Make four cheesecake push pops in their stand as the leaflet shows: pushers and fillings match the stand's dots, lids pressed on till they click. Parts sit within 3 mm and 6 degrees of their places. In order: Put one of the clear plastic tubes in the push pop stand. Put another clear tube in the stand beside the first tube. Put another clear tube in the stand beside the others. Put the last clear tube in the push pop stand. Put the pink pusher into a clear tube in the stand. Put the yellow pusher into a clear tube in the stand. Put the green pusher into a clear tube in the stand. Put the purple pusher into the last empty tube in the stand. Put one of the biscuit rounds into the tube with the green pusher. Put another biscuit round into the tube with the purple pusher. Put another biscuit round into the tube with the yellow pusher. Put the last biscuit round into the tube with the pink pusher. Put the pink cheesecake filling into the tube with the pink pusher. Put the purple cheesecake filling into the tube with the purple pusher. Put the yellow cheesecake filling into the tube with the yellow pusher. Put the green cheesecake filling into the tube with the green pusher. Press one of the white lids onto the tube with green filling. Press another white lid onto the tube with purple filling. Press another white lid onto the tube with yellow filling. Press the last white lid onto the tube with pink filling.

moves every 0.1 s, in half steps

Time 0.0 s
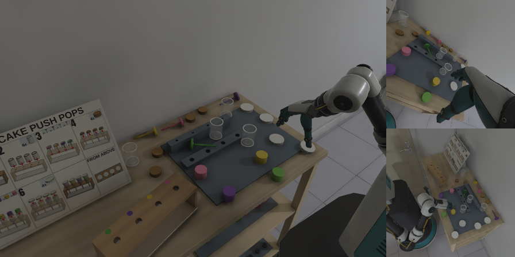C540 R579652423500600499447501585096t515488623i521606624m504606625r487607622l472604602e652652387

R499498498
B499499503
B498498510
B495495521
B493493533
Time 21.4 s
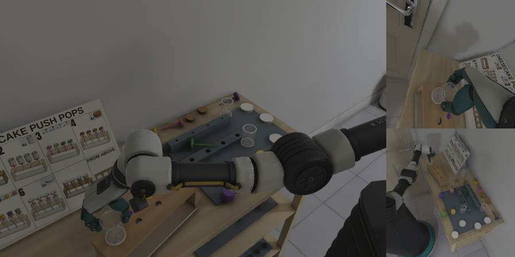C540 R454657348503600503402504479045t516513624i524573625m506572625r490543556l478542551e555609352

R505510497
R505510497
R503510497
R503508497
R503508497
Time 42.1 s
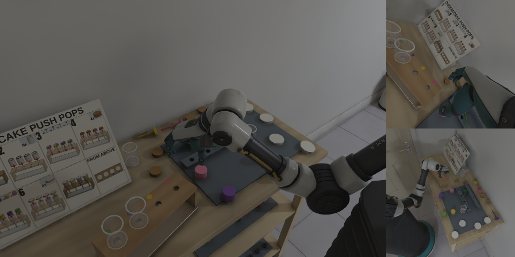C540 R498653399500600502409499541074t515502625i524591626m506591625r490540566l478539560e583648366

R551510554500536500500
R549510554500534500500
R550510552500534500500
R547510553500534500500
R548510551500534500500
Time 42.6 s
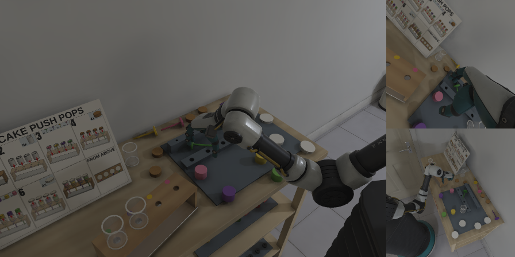C540 R510656412500600501424499565074t515502625i524591626m506591625r490540566l478539560e590653375

R549510554500534500500
R553510557498534499500
R556510560498534499500
R557512564500534500500
R558512566500534500500
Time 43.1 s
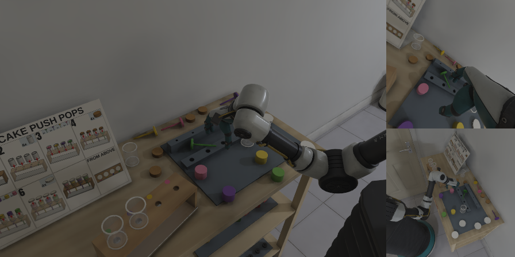C540 R523660428500600500446500584074t515502625i524591626m506591625r490540566l478539560e600655387

R560514567500532500500
R560514567500530500500
R560516567500528500500
R560516567500524500500
R559516565500518500500
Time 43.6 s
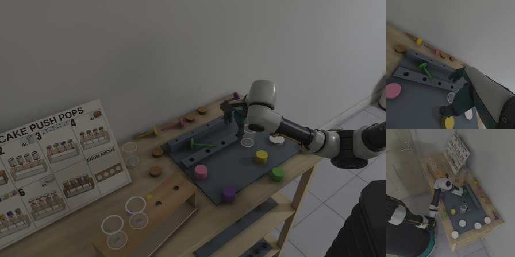C540 R538664445500600500467500595074t515502625i524591626m506591625r490540566l478539560e615653406

R557516564500510500500
R555518563
R550522558
R547530553
R538540542
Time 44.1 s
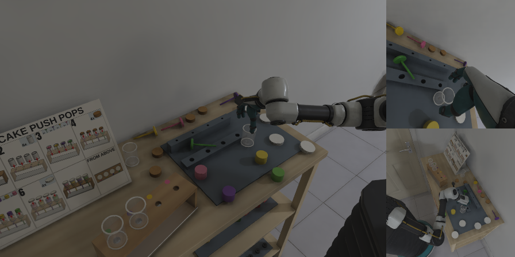C540 R551671459500600500470500595074t515502625i524591626m506591625r490540566l478539560e637638428

R527548529
R514548516
R507542506
R502530501
R501522498
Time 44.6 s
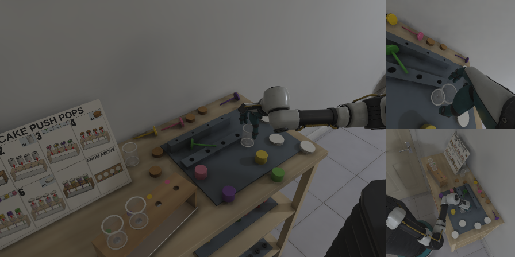C540 R554682463500600499470500595074t515502625i524591626m506591625r490540566l478539560e643636429

R499510498
R499504498
hold
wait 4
R498498499
hold
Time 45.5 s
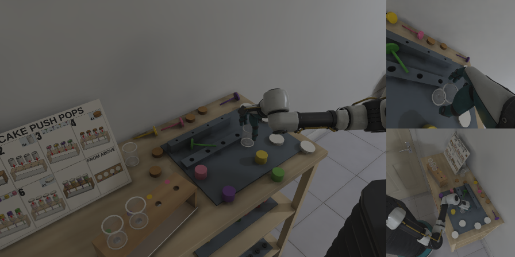C540 R554683463500600500470500595074t515502625i524591626m506591625r490540566l478539560e642638427

hold
R499498498
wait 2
Rt500504500i500497500m500495500
hold
Rt500504500m500495500
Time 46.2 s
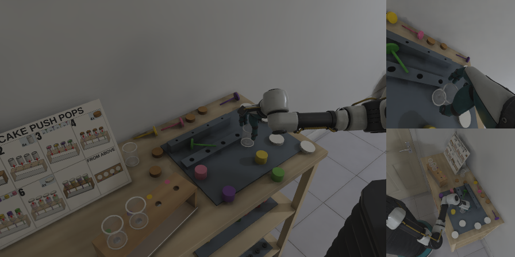C540 R553683463500600500470500595068t515505625i524589626m506587625r490540566l478539560e642638427

Rt500504500i500497500m500495500
Rt500504500m500495500
Rt500504500i500497500m500495500
Rt500504500i500497500m500495500
Rt500504500i500497500m500495500
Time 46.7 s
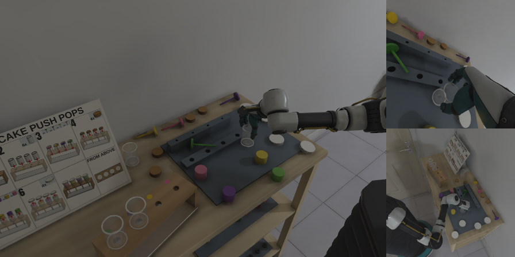C540 R553683463500600500470500595056t515511625i524585626m506579625r490540566l478539560e642638427

Rt500504500i500497500m500495500
Rt500504500i500496500m500495500
Rt500504500i500496500m500495500
Rt500499500i500496500m500500499
Ri500494500m500501500
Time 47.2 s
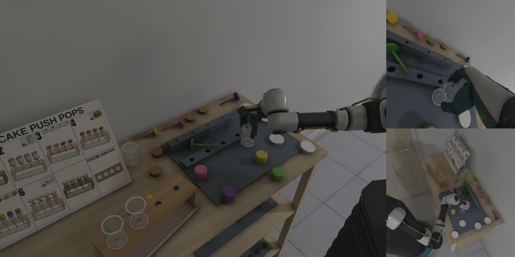C540 R554683463500600500470500595050t515512625i524579626m506576625r490540566l478539560e642638427

Ri500494500
Ri500493500
Ri500493500
Rt500504499i500498499m500498499
R499496498t500510499i499498499m500496499r500500499l500500499
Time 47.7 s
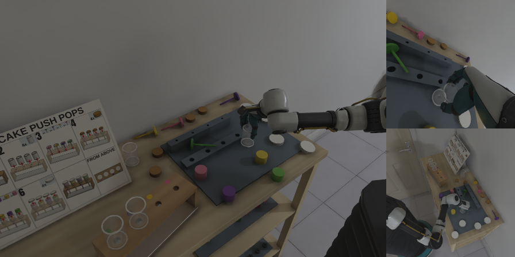C540 R553683463500600500470500595048t515511625i524572626m506576625r490540566l478539560e642638427

R499490498t501513499i499496499m500495499r500500497l501500497
R497480495t501511499
R497468495t501511499i499492499m500494499r500500497l501501497
R496460493r500500497
R493450490l500500498
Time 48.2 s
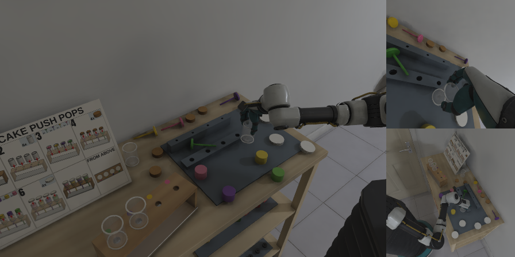C540 R553677462500600500470500595045t515514624i524573626m506574625r490540561l479540555e642635430

R487444482i499493499r500500497l500500498
R473442470
R463450454r500501497l500501498
R452458443500492500500
R444462434500484500500
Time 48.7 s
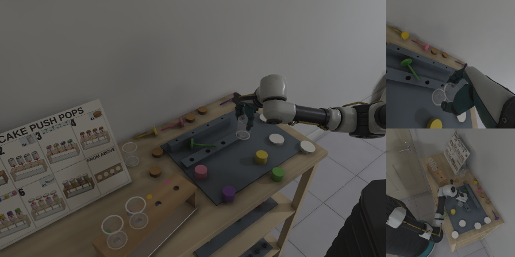C540 R545665453499600500467500594045t515514624i524573626m506574625r490541557l479541552e632642424

R441468431500478500500r500501499l500501498
R441470429500474500500
R443474432502470501500
R443474432502468501500r499501499
R444476432501466502500
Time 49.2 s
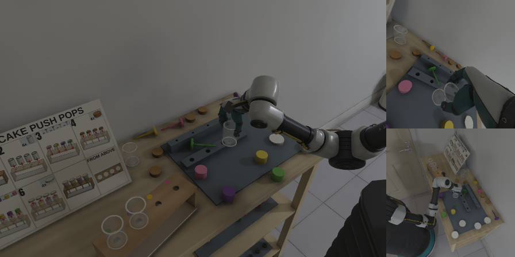C540 R530659437499600500446500584045t515514624i524573626m506574625r490542556l478542551e613653405

R444476432501466502500
R448478435501466502500
R449480440500466500500
R450480442499466502500
R450482440499466502500
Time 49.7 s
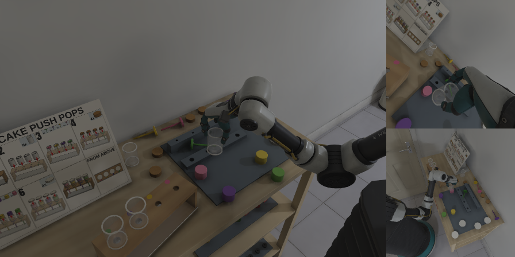C540 R517655422498600500424498565045t515514624i524573626m506574625r490542556l478542551e600654390

R451482438501466502500
R451482438501464502500
R451480438501464502500
R452482436499466502500
R450480434499466502500
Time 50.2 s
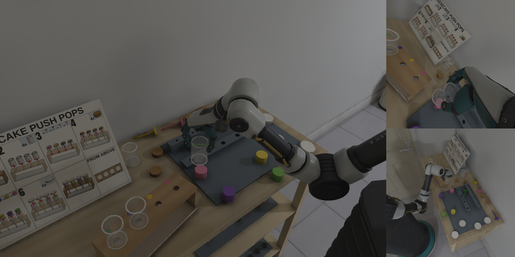C540 R505651407497600500408497540045t515514624i524573626m506574625r490542556l478542551e590652379

R449480431501466502500
R447482429501466502500
R446484428501468502500
R446484428499472502500
R446486428499476502500
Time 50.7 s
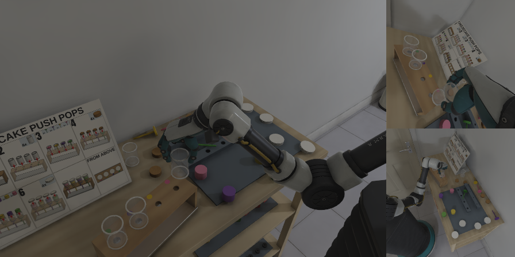C540 R491648390496600500401496514045t515514624i524573626m506574625r490542556l478542551e580645368

R446492428500480500500
R446500433502484501500
R454510443
R463518454
R477524471499500502500
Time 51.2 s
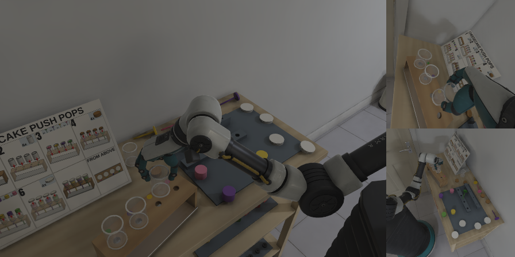C540 R479650377496600500400496505045t515514624i524573626m506574625r490542556l478542551e573639359

R487526480
R495524488
R500518492
R501508496
hold
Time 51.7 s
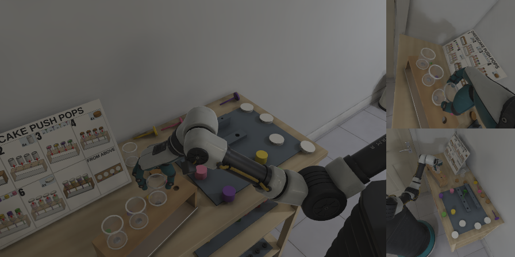C540 R477656375496600500400496505045t515514624i524573626m506574625r490542556l478542551e574640357

hold
hold
hold
hold
R505496497
hold
R505496497
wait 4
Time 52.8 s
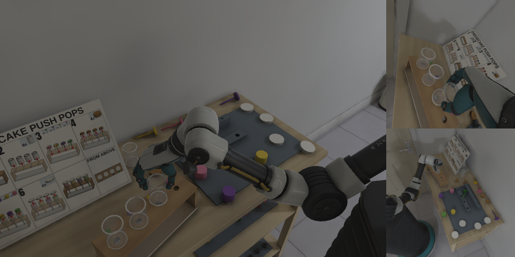C540 R478655375495600500400495505045t515514624i524573626m506574625r490542556l478542551e574640357

R499500496502500499500
R499504496
R500506494
R501508496502500501500
R501510496
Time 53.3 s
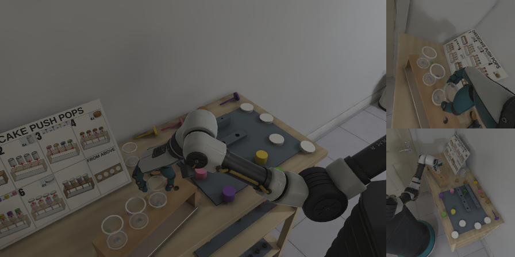C540 R477658375496600501400496505045t515514624i524573626m506574625r490542556l478542551e574640357

R503510497
R502508499
R502506499
R500506500
R501504498
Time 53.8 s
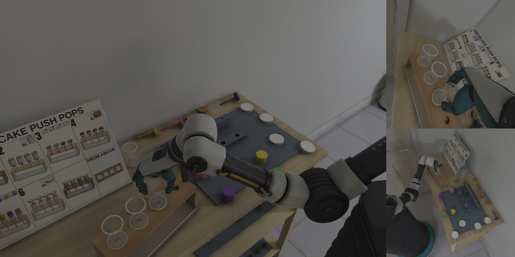C540 R477660375496600502400496505045t515514624i524573626m506574625r490542556l478542551e575641357

R501502498
R503500497
hold
hold
hold
Rt501508500i500495499m500496499
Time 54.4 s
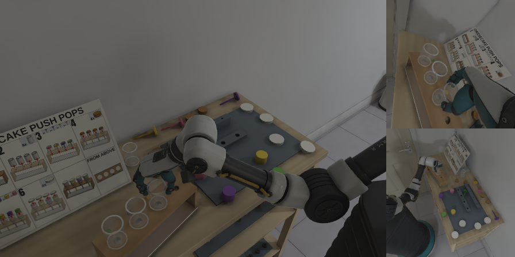C540 R477661375496600502400496505045t515514624i524573626m506574625r490542556l478542551e576641357

Rt500503500i500498500m500499500
Rt500499500i500501500m500501500
Rt500497500i500504500m500503500
Rt500495500i500505500m500505500
Rt500489500i500516500m500514500r500500503l500498504
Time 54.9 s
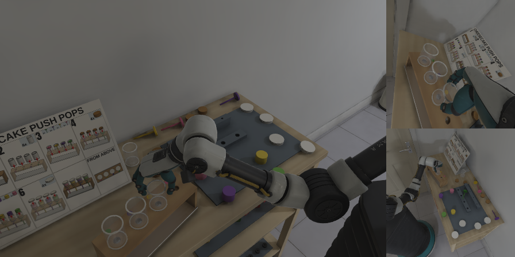C540 R477661375496600502400496505055t515509625i524578626m506579625r490542556l478542551e576641357

Rt500494500i500513500m500511500r500499504l500499503
Rt500498500i500508499r500500505l501498505
Ri500501499r500499505l501499503
Rt500501500r500500503l500500502
Rr500500502l500500502
Rr500500502
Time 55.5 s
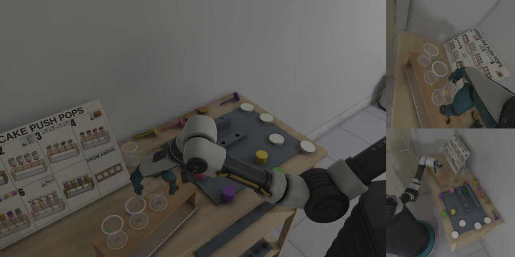C540 R477661375496600502400496505069t515505625i524588625m506588625r490541563l478540557e576641357

Rl500500502
Rl500500502
R502492499t500498500i500503500m500503500r500499501
R502484499
R502472499t500498500m500503500r500499501
R502462499
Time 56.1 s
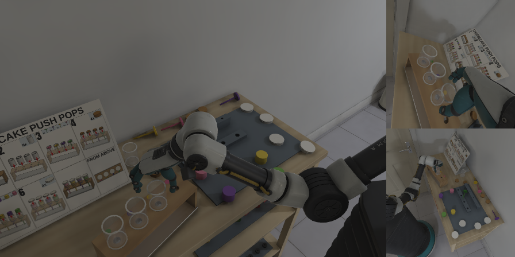C540 R477658375496600502400496505074t515503625i524591625m506591625r490540566l478539560e575640357

R501450502
R504442509
R511446528500504500500
R521456550500510500500
R532476571501518498500
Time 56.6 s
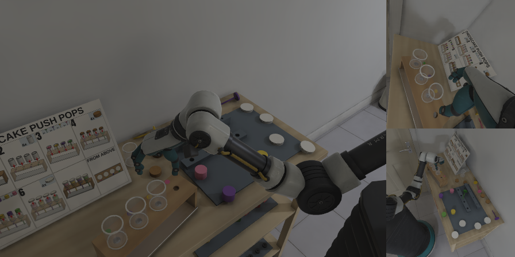C540 R480647382496600502401496509074t515503625i524591625m506591625r490540566l478539560e572638360

R536492585499526498500
R537502590499530498500
R537506590498534499500
R536508585498534499500
R535510581499534498500
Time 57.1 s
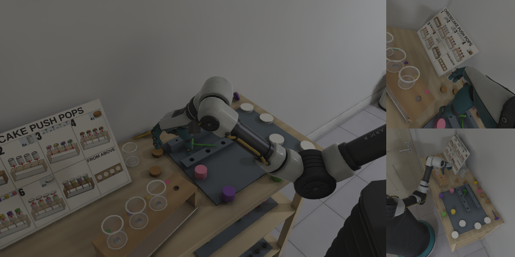C540 R489648404497600501406497535074t515503625i524591625m506591625r490540566l478539560e576643373

R532508576501536498500
R532510576501536498500
R532510578501536498500
R531514580499534498500
R531516580499534498500
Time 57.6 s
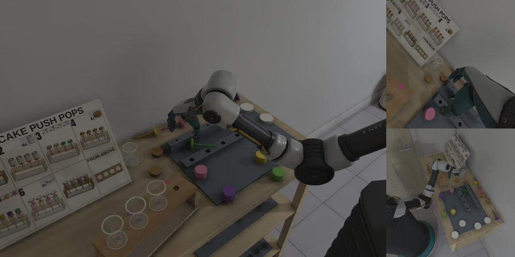C540 R496652424499600500421499561074t515503625i524591625m506591625r490540566l478539560e581644385

R531516580500532500500
R529514575500526500500
R524514563500520500500
R519512551501516498500
R513510541501512498500
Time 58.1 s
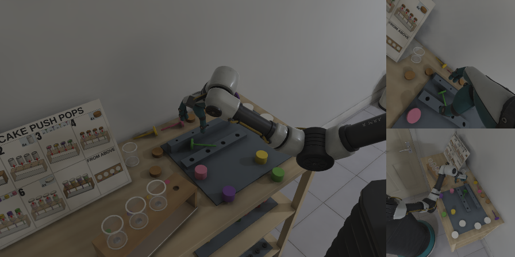C540 R502656440500600500434500575074t515503625i524591625m506591625r490540566l478539560e586644397

R510506532500508500500
R508504523
R506502514500504500500
R505498505
hold
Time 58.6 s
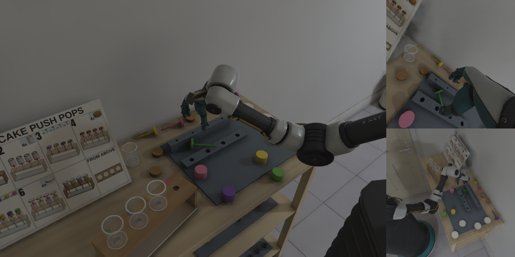C540 R503658445500600499437501578074t515503625i524591625m506591625r490540566l478539560e587643400

hold
hold
B501500501
B507498508
B517494521
B527490534
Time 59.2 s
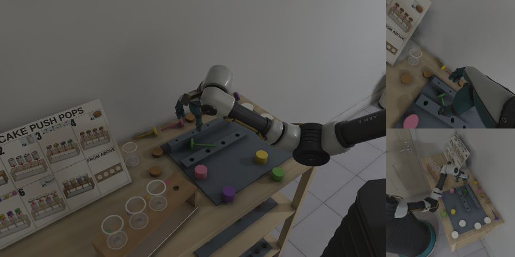C540 R496657442500600499434500575074t515503625i524591625m506591625r490540566l478539560e582643401

B533488542
B535488543
B529490536
B519493523
hold
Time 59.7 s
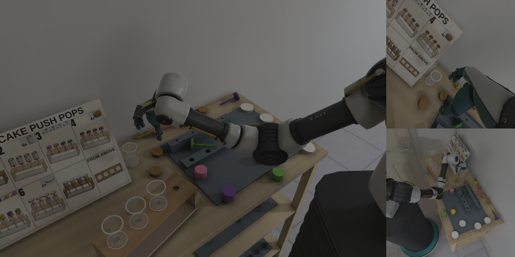C540 R466659432501600499426502567074t515503625i524591625m506591625r490540566l478539560e558643401

hold
hold
hold
hold
hold
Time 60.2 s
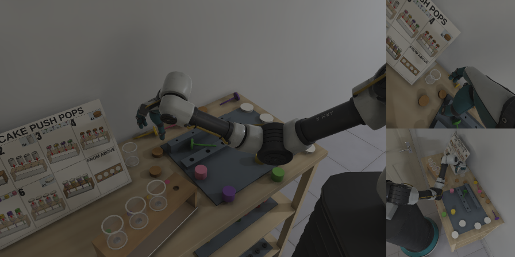C540 R469658432500600499426501567074t515503625i524591625m506591625r490540566l478539560e558643401

hold
hold
hold
hold
hold
